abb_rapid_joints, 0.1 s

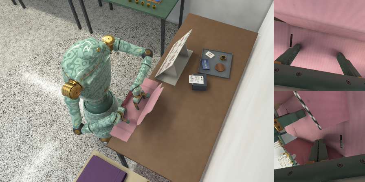R joints 23 31 -28 118 102 -100 71, 385 -82 29, -6 70 -71, 5 -71 -70, 0. L joints 88 20 -101 104 94 -94 118, 457 41 16, 15 0 -99, 2 -100 0, 100. Torso joints 259. Base. Camera 984 -718 1715, -31 42 -85, 87 48 -7
T_ROB_R: MoveAbsJ [23.4,30.9,-27.6,118.5,101.9,-100.4,71.2], vmax, fine, tool0;
T_ROB_R: g_MoveTo 0.1;
T_ROB_L: MoveAbsJ [88.4,19.5,-100.7,103.6,94.2,-93.8,117.7], vmax, fine, tool0;
T_ROB_L: g_MoveTo 100.2;
Set_torso [259.4];
Set_base [0.0,0.0,0.0];

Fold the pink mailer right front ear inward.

T_ROB_R: MoveAbsJ [23.0,31.6,-25.9,117.2,103.0,-99.5,69.2], vmax, fine, tool0;
T_ROB_R: g_MoveTo 5.0;
T_ROB_L: MoveAbsJ [87.0,19.2,-101.4,102.6,92.7,-92.9,118.1], vmax, fine, tool0;
T_ROB_L: g_MoveTo 100.3;
Set_torso [258.5];
Set_base [0.1,0.0,0.0];
